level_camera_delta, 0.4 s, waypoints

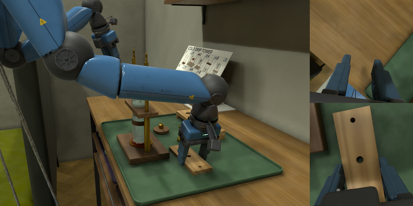R 104 355 661, -12 94 32, 93 0 36, 57. L -170 140 1083, 26 91 32, 78 0 -63, 36. Base. Camera 378, 0 29 96, 100 0 0

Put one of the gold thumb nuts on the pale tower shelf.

R501483500500501500490 B500500500
